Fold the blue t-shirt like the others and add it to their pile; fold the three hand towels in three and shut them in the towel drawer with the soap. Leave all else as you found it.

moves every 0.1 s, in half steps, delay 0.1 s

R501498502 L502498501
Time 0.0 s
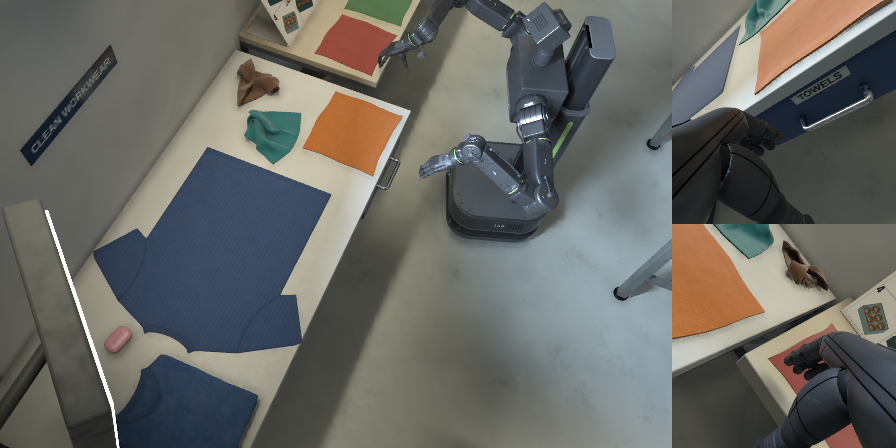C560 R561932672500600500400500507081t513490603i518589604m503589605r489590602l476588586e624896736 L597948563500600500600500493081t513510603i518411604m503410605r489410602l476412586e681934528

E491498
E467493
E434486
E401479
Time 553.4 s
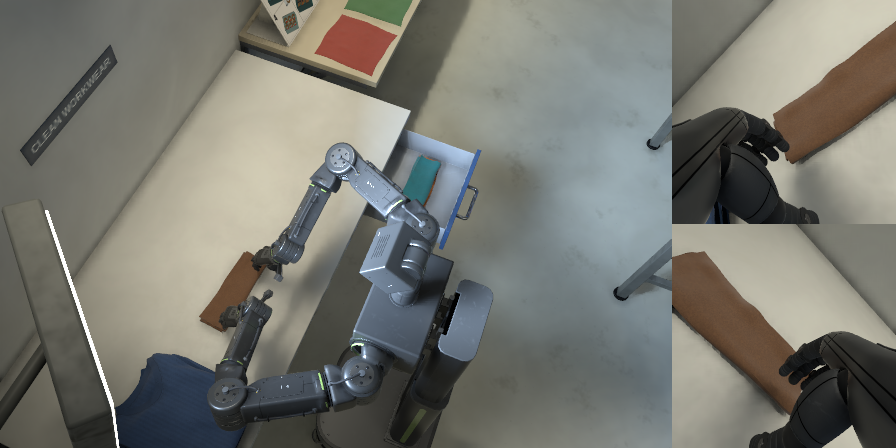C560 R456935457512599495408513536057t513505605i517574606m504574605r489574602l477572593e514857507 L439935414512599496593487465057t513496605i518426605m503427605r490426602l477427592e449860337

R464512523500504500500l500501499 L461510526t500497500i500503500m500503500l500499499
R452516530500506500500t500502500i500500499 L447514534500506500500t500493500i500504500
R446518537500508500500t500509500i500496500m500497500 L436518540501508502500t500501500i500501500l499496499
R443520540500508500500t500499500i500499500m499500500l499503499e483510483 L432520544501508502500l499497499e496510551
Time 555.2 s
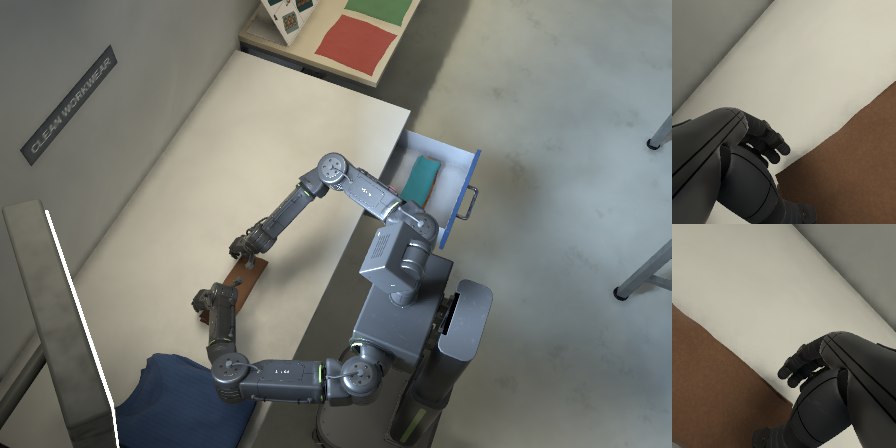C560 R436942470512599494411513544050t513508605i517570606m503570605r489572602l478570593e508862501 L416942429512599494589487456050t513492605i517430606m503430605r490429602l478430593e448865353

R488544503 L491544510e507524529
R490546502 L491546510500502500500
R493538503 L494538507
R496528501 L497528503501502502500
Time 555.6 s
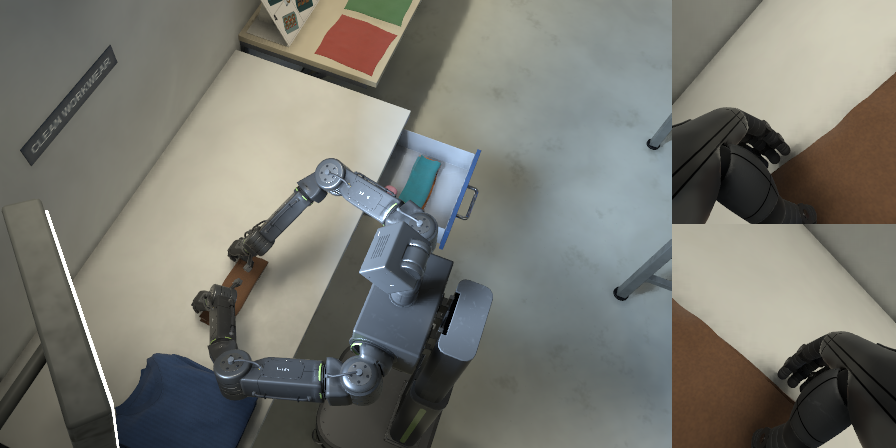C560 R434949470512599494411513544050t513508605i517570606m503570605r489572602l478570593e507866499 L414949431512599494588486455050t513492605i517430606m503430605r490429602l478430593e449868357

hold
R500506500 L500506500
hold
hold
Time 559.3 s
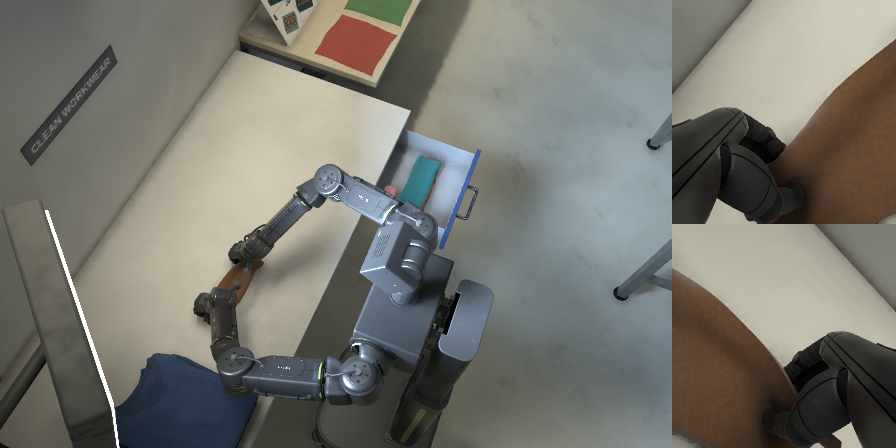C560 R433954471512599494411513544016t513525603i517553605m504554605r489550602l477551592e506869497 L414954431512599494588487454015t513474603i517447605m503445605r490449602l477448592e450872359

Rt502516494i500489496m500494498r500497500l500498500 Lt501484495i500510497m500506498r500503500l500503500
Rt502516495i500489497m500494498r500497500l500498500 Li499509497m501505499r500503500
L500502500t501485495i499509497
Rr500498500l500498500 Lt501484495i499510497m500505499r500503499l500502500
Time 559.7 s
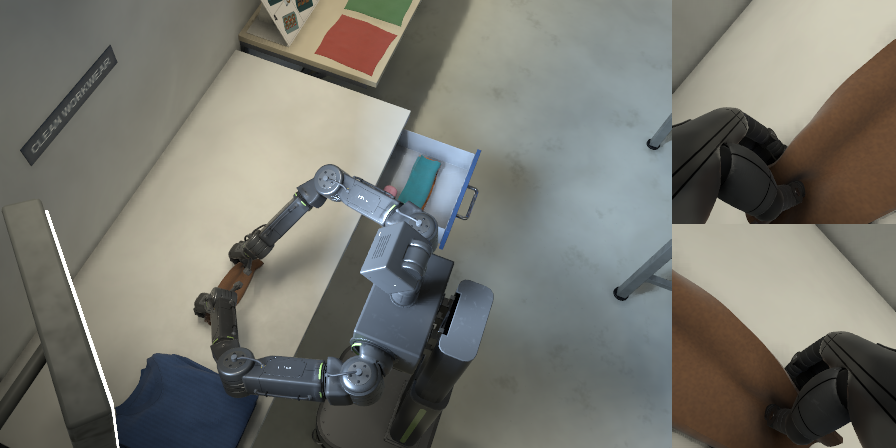C560 R433954471512599494411513544009t513529603i518550605m503550605r489547603l477548592e506869497 L414954431512599494588487454010t514472603i517450604m503449605r489452603l477451592e450872359

Rt502516494i499488496m500494498r500497499l500498500 Lm500505498r500503499
R502502499l500497500 Lt501483494i500511497m500505498r500503499l500502500
Rm500494498r500497499 Lm500506498r500503500l500502500
Rt502517494m500494498r501497500 L501502497t501482494i500512496r500503500
Ri499488496 Ll500502500
Rm501493498r501497499l500499500 Lt501481493m501506498r500503499
Ri498487495r500497499 Li499512496m501507498
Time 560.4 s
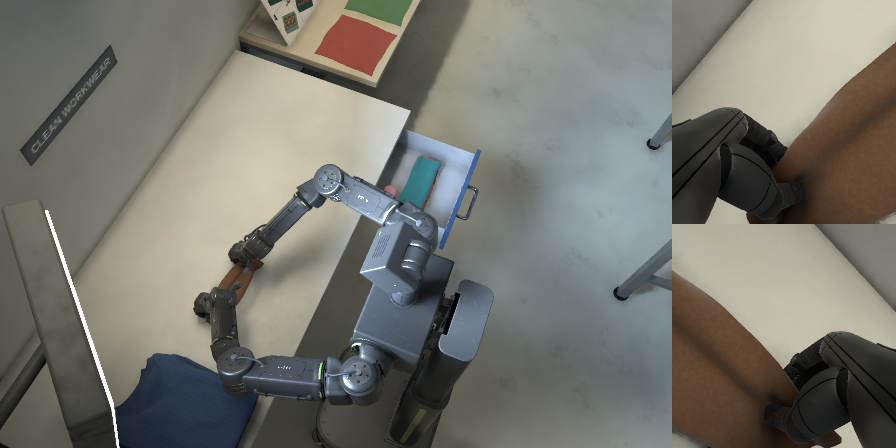C560 R433954471511599494411513544008t513529603i518549606m503549605r490545603l477545592e506869497 L414954431512599494588487454009t514472604i518451605m503451605r489455603l477455592e450872359

Rt502518493r500497499 Ll500501499
Ri499487495m500493497r500497499l500499500 Lr501503499
Lt501480492i500513495m500507497l500501500
Lr501503499l500501500
R504498500 L503500497i499513495
R504492500499500498500t502519493 L506496498499500498500
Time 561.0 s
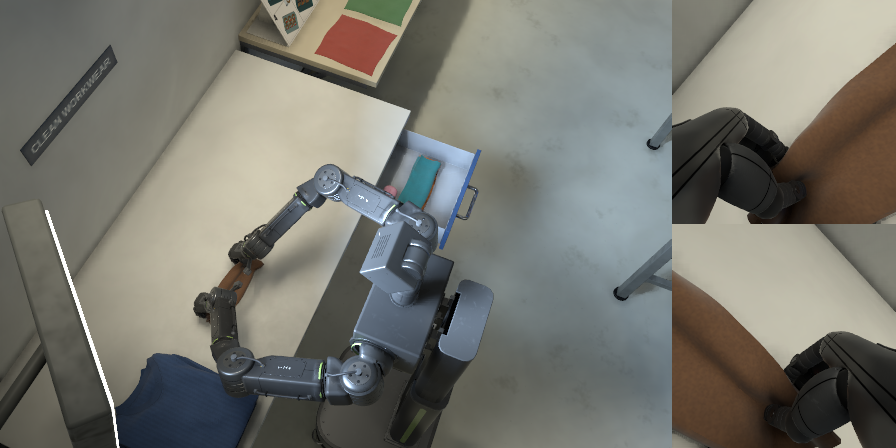C560 R433954471511599494411513544007t513529603i518549605m503548606r489544603l477543592e506869497 L414954431512599494588487454008t514473604i519452606m503452605r490456603l477457592e450872359

R506482500499500496500 L507484497499498496500
R507472497498500494500i499487495 L509472496497498497500
R510458498498500494500r500497499l500499500 L510460494496498495500t501479492
R512450497497500493500m501493497 L512450491496498495500r500502500l500501500
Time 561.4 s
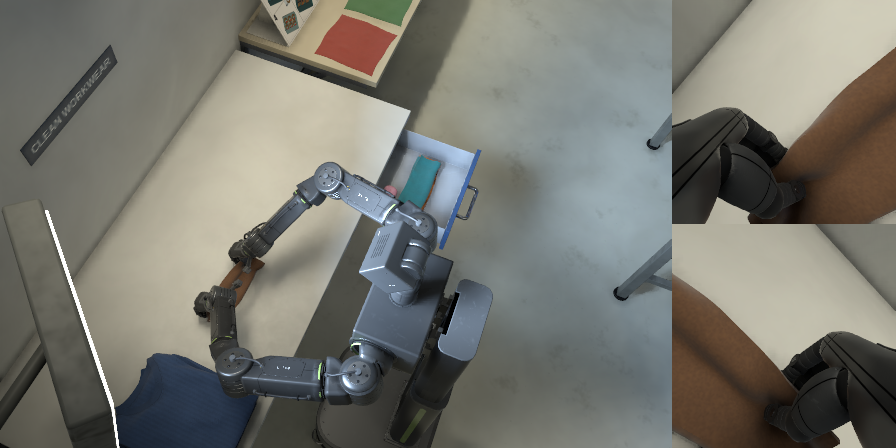C560 R434951470514599494411515544007t513529603i518548605m503548606r489544603l477543592e506868498 L414951431513599494588485455008t514473604i517452606m503452605r490457602l477457591e450870358

R512446497495500493500 L513448490497496493500
R511450496 L512450491497496493500i500513495m501507497
R511460496498500494500m500493497 L510460494r500502499
R509470496 L507470495i499513495
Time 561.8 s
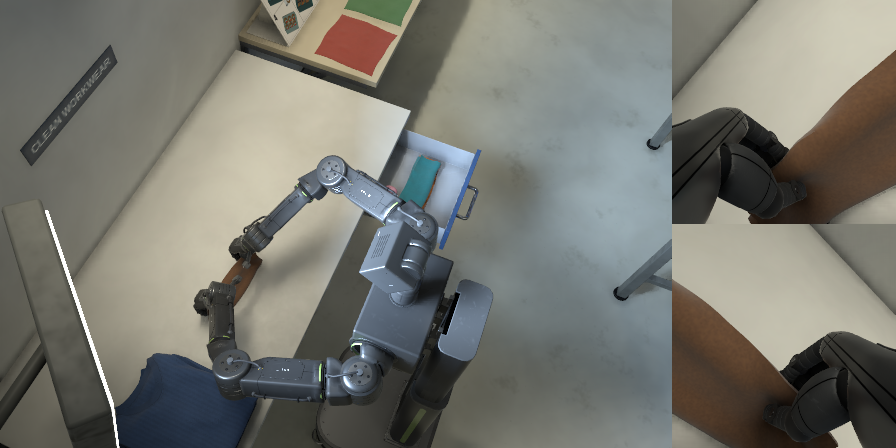C560 R436943470516598492412518543007t513529604i519548605m504548606r489543603l477542592e508864500 L416943430517598492588482457008t514473604i518452606m503453605r489457603l477458592e449866356

R505482496499498496500
Rm500493497 L504490499499500498500
Lt501478492
Li499513495
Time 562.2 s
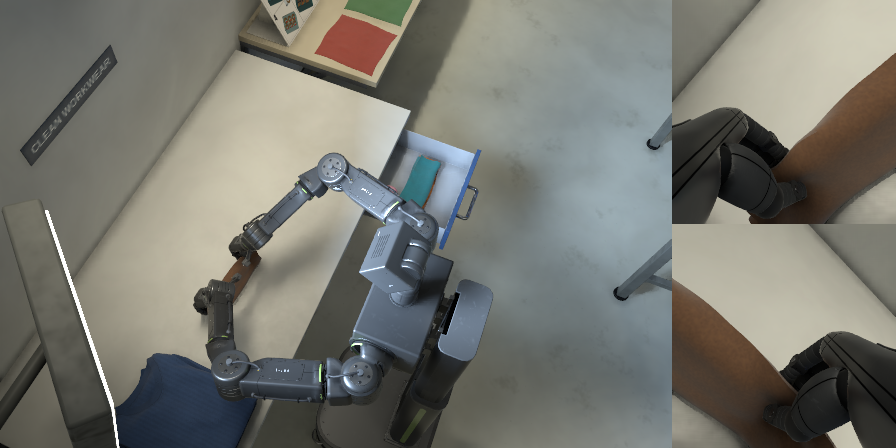C560 R436941470518598491412520543007t513529604i519548605m503547606r489543603l477542592e508862501 L417941429518598492588480458008t514473604i518453606m504453605r489458602l477458591e448864355

Ri498487495 Lr500502500
hold
Rt502520492 Li499514495
Rr501498500 Ll500501500
Lm500507497
Rm501493497 Lt501477491
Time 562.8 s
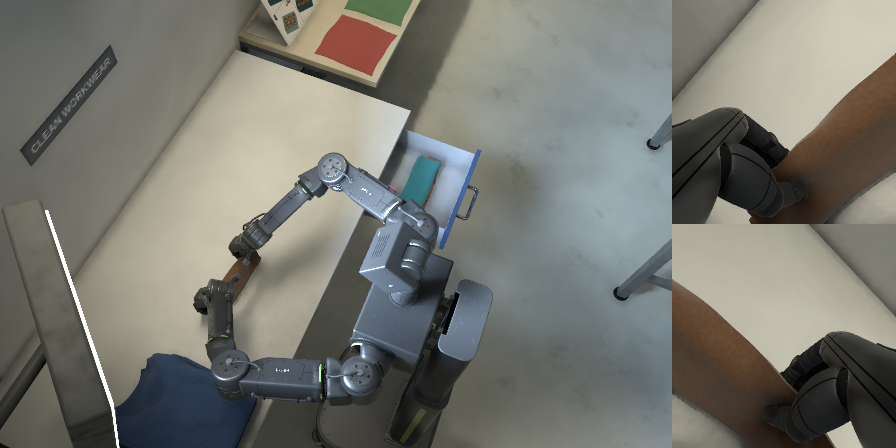C560 R436940470518598491412521542007t513528604i517548605m503547605r489543603l477542592e508862501 L417941430518598492588480458008t514473605i518453606m504453605r489458603l477458592e448864355

Rr500498499 Lr501502499
R504498500 Lm500507497
R506494500l500499500 L506492498
R510486498e504486505 L511484496
R517472495 L520470492500498500500i499514494e496476491
R527460492500498500500 L529460486
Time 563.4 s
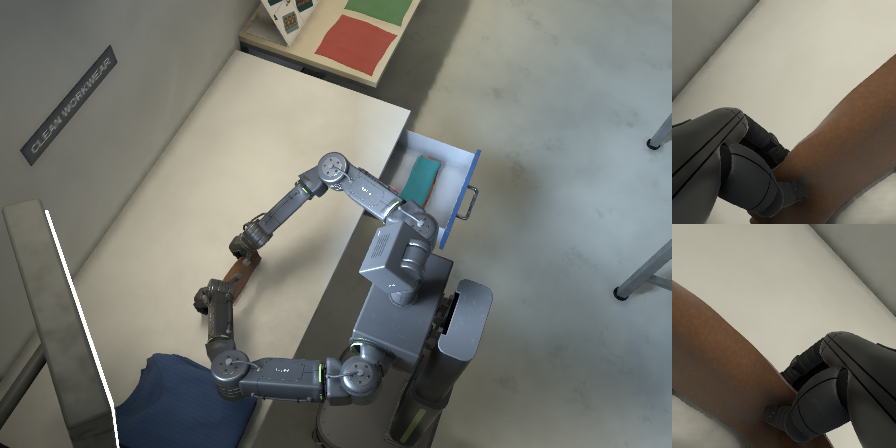C560 R437940470518598491412521542007t513528604i517548605m504547606r489542603l477542592e509861502 L417940429518598492588480457008t514473605i518453606m503453605r490459603l477459591e448864354

R536456488 L538458483497496499500
R543460483 L545464478497496499500
R548474481499498498500 L553478477499496498500
R551486476499496498500 L554488474499496498500
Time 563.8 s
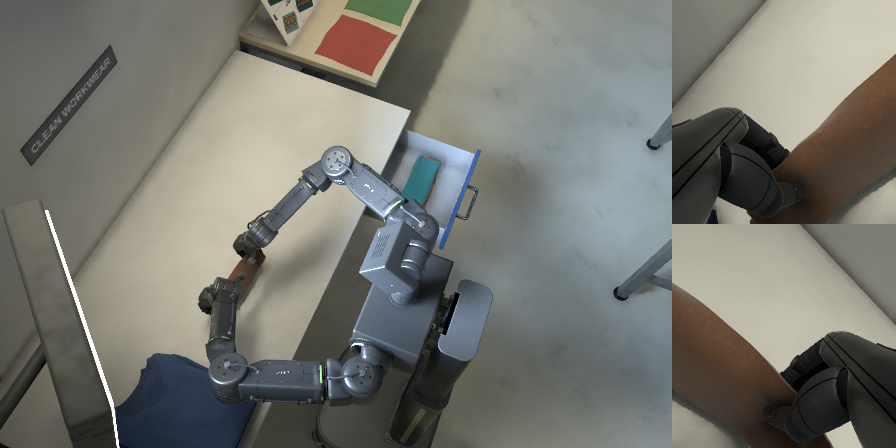C560 R441934468518598491411520542007t513528604i517548606m504547606r489542603l477542592e511857505 L422934427518598491589480459007t514473605i517453606m503453605r490459603l477459591e448859351

R554494474 L558494473499496498500
R557496471499496498500e513490512 L559496470
R561498469499496498500 L563496469499496498500
R564498466499496498500 L566496465
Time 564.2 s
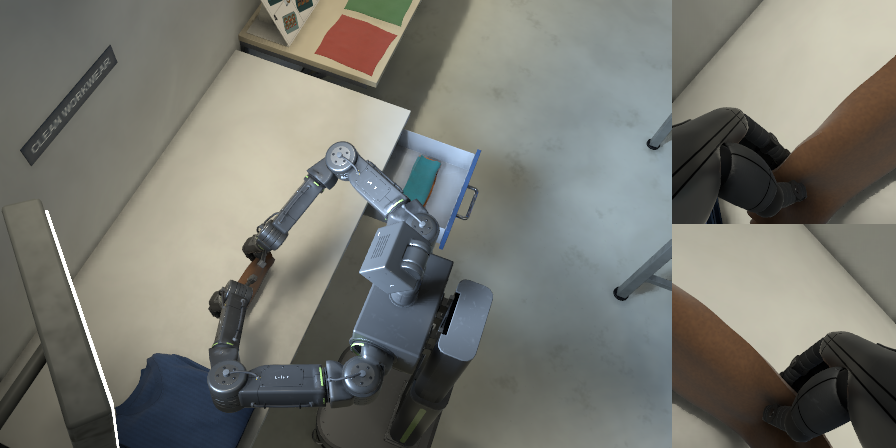C560 R449932464519598491411521540007t513528604i517548606m504547606r489542603l477542592e514856507 L431933423519598492590479461007t513473605i517453606m503453605r490459603l477459591e448858346

R567500463 L571496461499496498500e503496469
R567500463499496498500 L572496459499496498500e503496471
R565502463 L571496461e503494475
R560500466 L567498463
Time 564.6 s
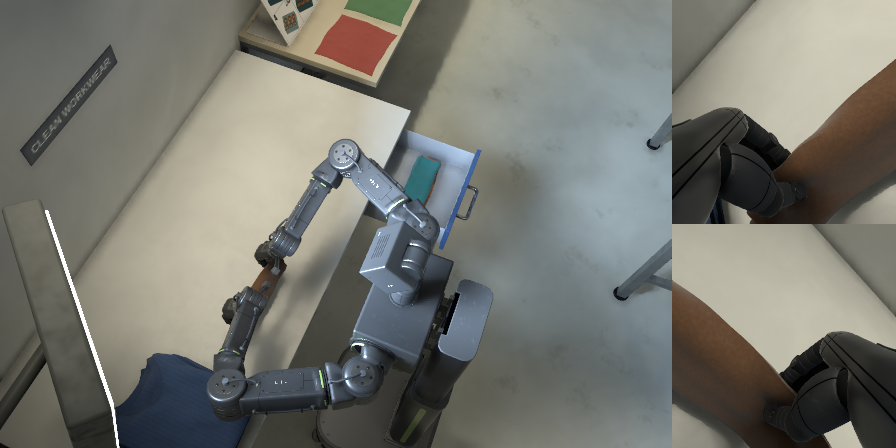C560 R459932459519598492410521538007t513528604i517548605m504547606r489542603l477542592e516855509 L441932418519598492590479463007t513473605i517453606m503453605r490459603l477459591e448857341

R547500473499498498500 L553500470499498498500
R531500481 L537500479
R519500488 L521500487
hold
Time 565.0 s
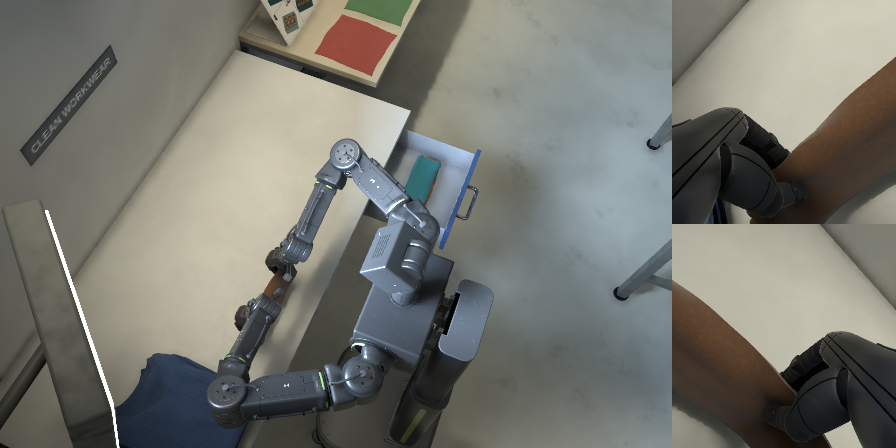C560 R467932454520598492410521537007t514528604i517548605m504547606r489542603l477542592e517856510 L450932413520598492591479464007t513473605i517453606m503453605r490459603l477459591e449857337

hold
hold
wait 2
B499499500
B496494500
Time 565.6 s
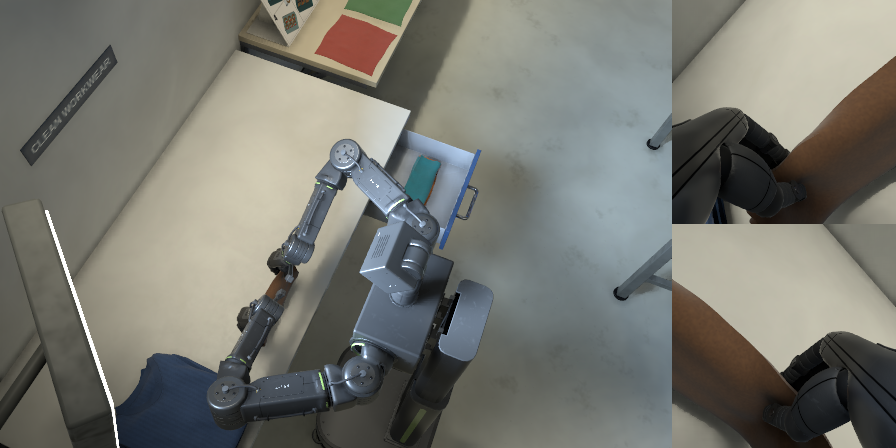C560 R468933453520598492410522537007t514528604i517548605m504547605r489542603l477542592e517856509 L451932412521598492591478464007t513473605i517453606m503453605r490459603l477459591e449858337

B491486499
B485477499
B479469499
B474461499
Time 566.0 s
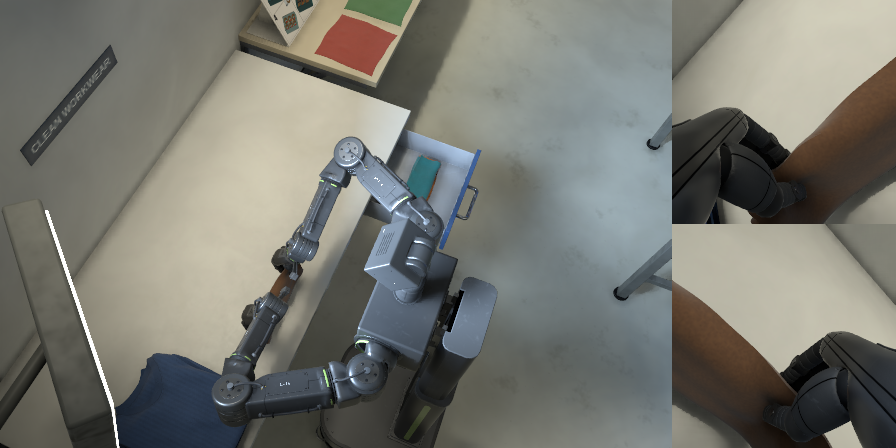C560 R473933457521598492410522537007t514528604i517548605m504547605r489542603l477542592e523856513 L456932415521597492591478464007t513473605i517453606m503453605r490459603l477459591e454858341

B470455498
B467451498
B465447498
B463444498
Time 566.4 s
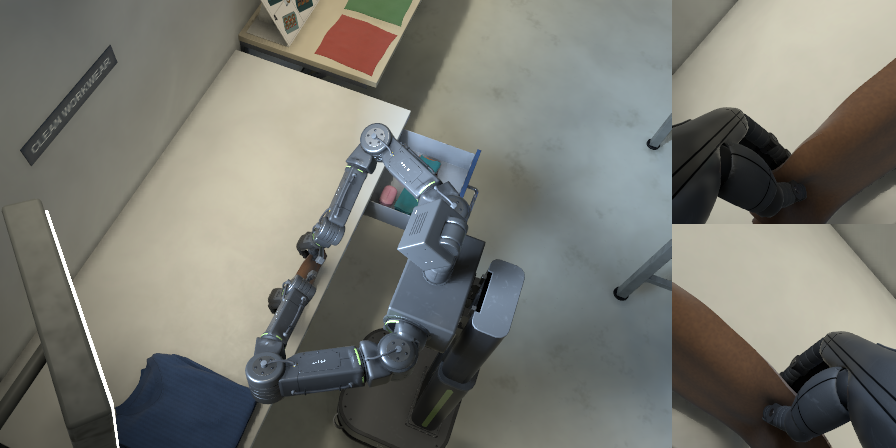C560 R492932470520598491410522537007t514528604i517548605m504547605r489542603l477542592e542856526 L475932429520598492590478463007t513473605i517453606m503453605r490459603l477459591e472858354

B462443497
B462443497
B463444498
B465447498
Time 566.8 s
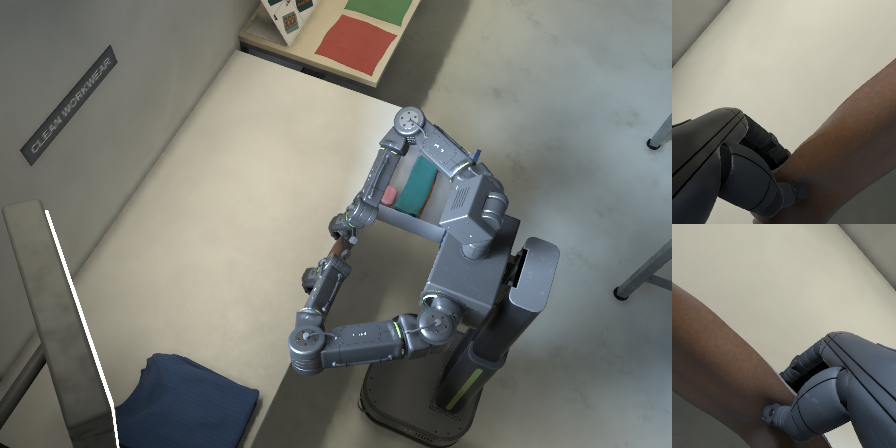C560 R517932488520598491410522538007t514528604i517548605m504547605r489542603l477542592e566856543 L500932447520598492590478463007t513473605i517453606m503453605r490459603l477459591e496858371

B468452498
B471457498
B475463498
B480470499
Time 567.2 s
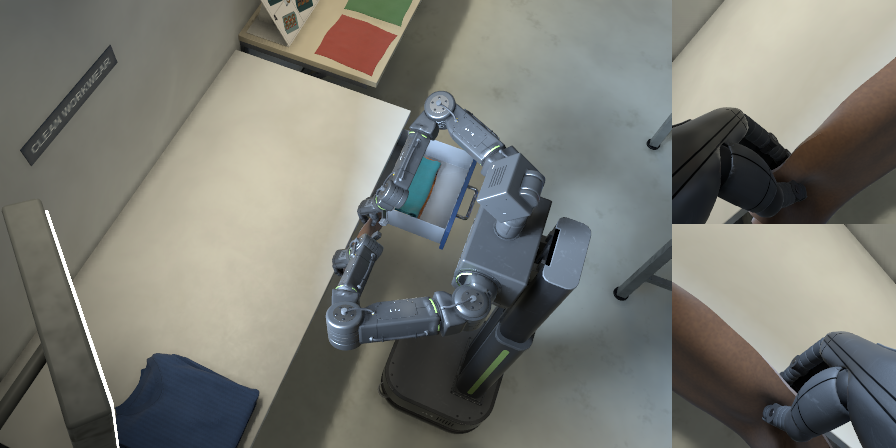C560 R539933503520598491410522539007t513528604i517548605m504547605r489542603l477542592e588856557 L521932462520598491590478462007t513473605i517453606m503453605r490459603l477459591e517858386

B486478499
B491486500
hold
B499494500
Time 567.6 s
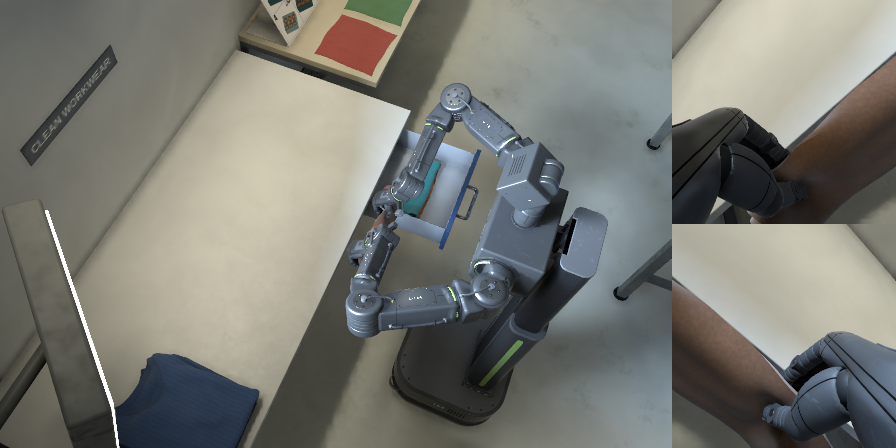C560 R549932510520598491410522539007t513528604i517548605m504547606r489542603l477542592e598856564 L531932469520598491590478462007t513473605i517453606m503453605r490459603l477459591e527858393

B499487499
B499477500
B498468500
B497460500
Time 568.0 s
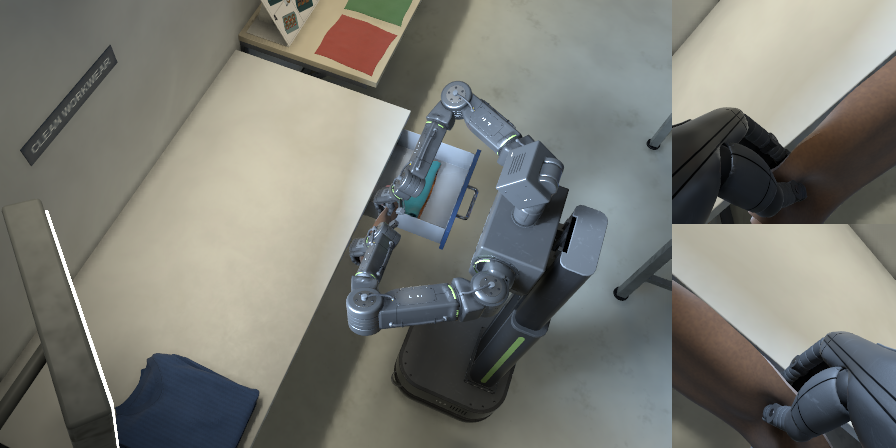C560 R551933513520598492411522539007t513528604i517548605m504547606r489542603l477542592e601856569 L533932472521598492590478462007t513473605i517453606m503453605r490459603l477459591e529858398

B496452500
B496446500
B496441499
B496437499
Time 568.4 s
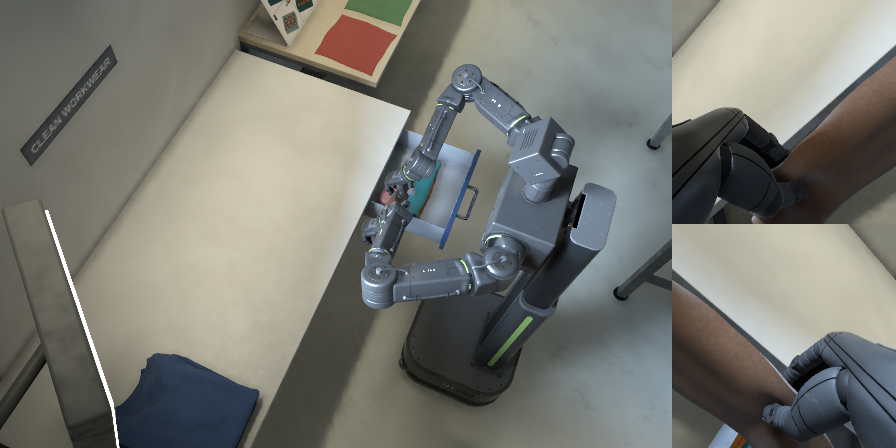C560 R560932531520598491411522539007t513528604i517548605m504547606r489542603l477542592e611856587 L543932491520598492590478462007t513473605i517453606m503453605r490459603l477459591e538858416

B495434500
B495433500
B495433499
B495434499
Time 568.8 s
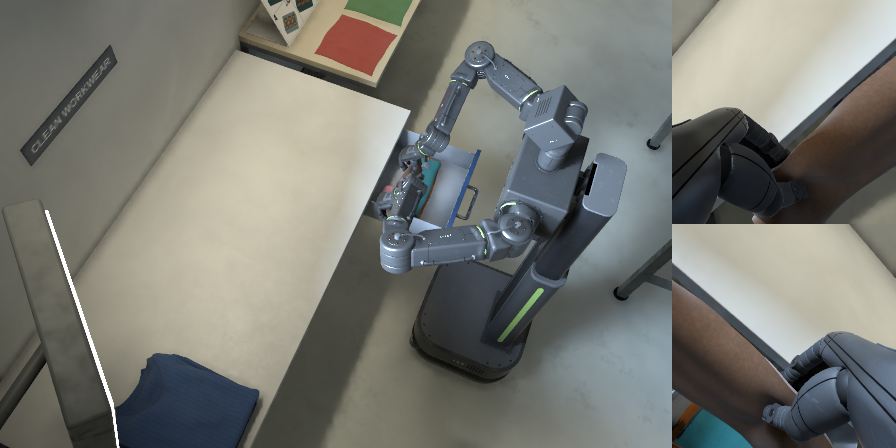C560 R573933557520598491411522539007t513528604i517548605m504547606r489542603l477542592e623856612 L555932516520598491590478462007t513473605i517453606m503453605r490459603l477459591e551858441

B495437500
B496441500
B496446500
B497452499
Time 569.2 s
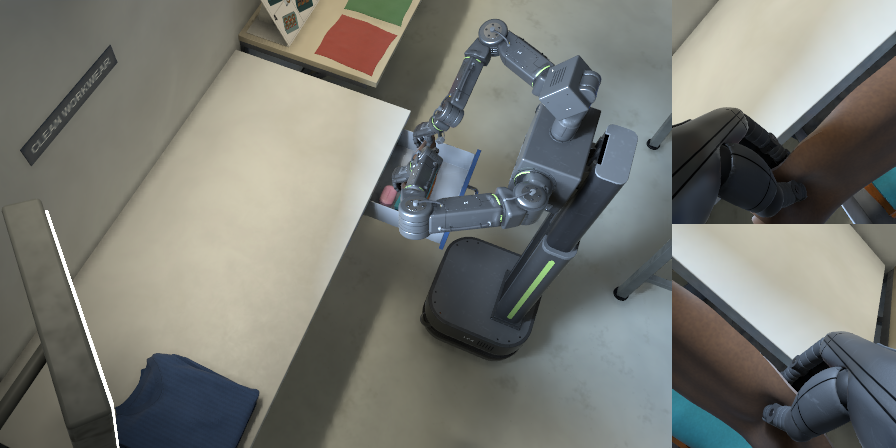C560 R586933582520598491411522539007t513528604i517548605m504547606r489542603l477542592e636856636 L568932541520598491590478462007t513473605i517453606m503453605r490459603l477459591e563858465

B497459499
B498468500
B498477500
B499485500
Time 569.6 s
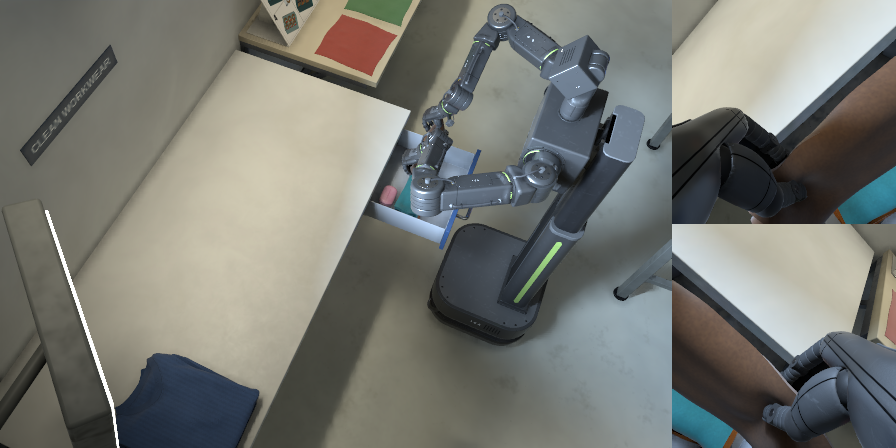C560 R594933598520598491411522539007t513528604i517548605m504547606r489542603l477542592e644856652 L577932557520598491590478462007t513473605i517453606m503453605r490459603l477459591e572858481

hold
hold
hold
hold
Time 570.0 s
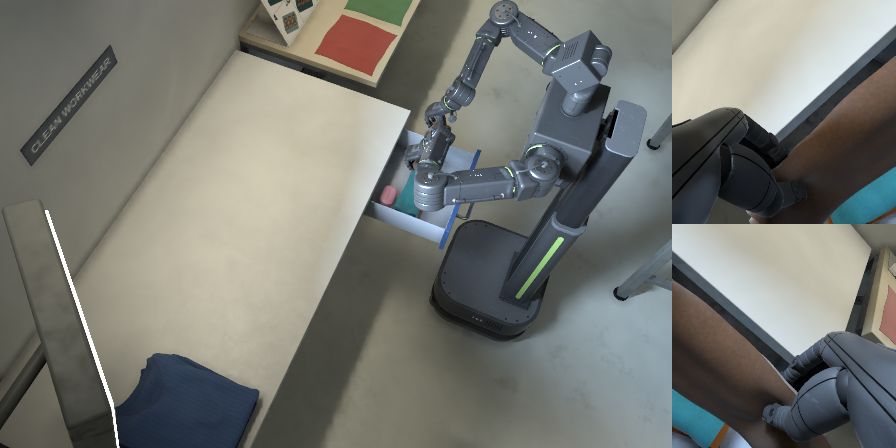C560 R596933601520598491411522539007t513528604i517548605m504547606r489542603l477542592e646856655 L578932560520598491590478462007t513473605i517453606m503453605r490459603l477459591e573858485

hold
hold
R504504498 L504504498
R504510494 L506510493
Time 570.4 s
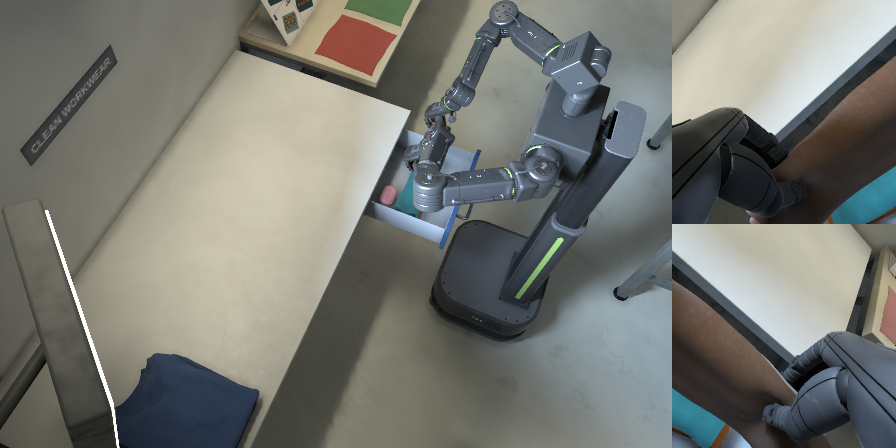C560 R596933601520598491411522539007t513528604i517548605m504547606r489542603l477542592e646856655 L578932560520598491590478462007t513473605i517453606m503453605r490459603l477459591e573858485

R508524488499500498500 L510522487499500498500
R511536485498498496500 L513534484
R514546481 L516548480498498496500
R515552478498498496500 L516556480498498496500
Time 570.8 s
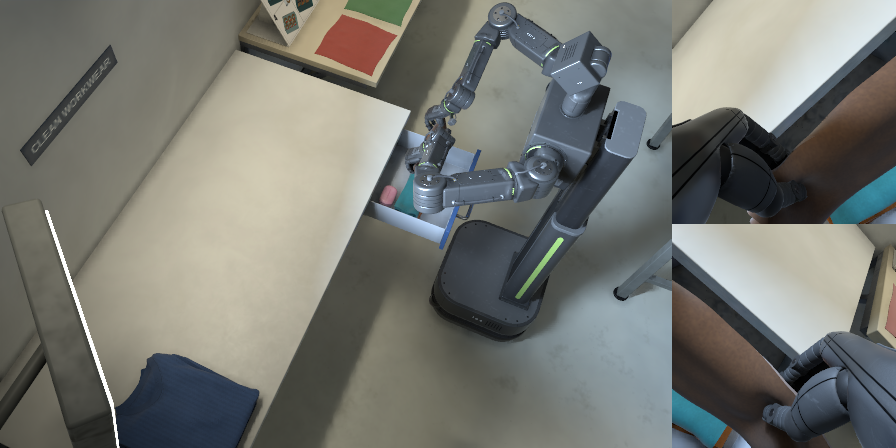C560 R597936599521597491411523539007t513528604i517547605m504547605r489542603l477542592e645858655 L579935559521597491590477462007t513473605i517453606m503454605r490459603l477459591e574859484

R513558479498498496500 L516560480498498494500
R512562482498498494500e486536482 L516562480498498494500e504532500
R512562486e488534483 L514566483e503532503
R511564491498498496500 L513568486498498496500t502476491
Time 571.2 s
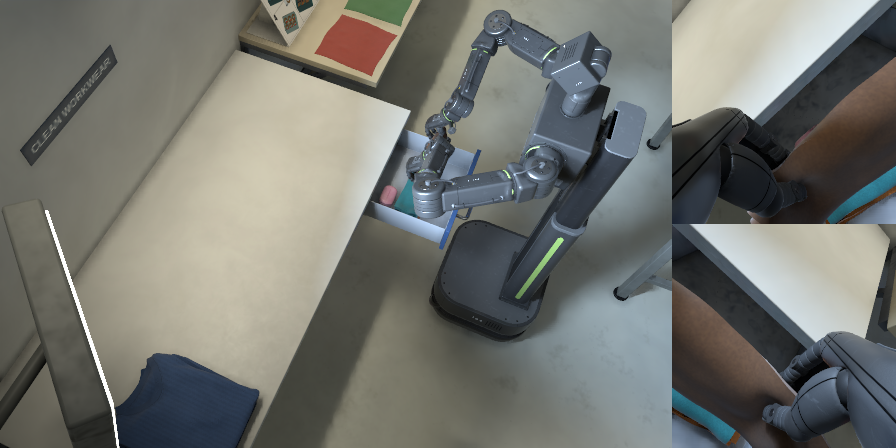C560 R599945596524597490411526538007t513528604i517547605m504547605r489542603l477542592e643864652 L581944556524597490589474463007t513473605i517453606m503454605r490459603l477459591e574865484

R512568493498498494500 L512568488498498494500m501507497
R510570493 L511568491498500494500r500502499
R511570495498500494500m500493497 L510568493498500494500l500501500
R511568495498500494500 L510568493498500494500
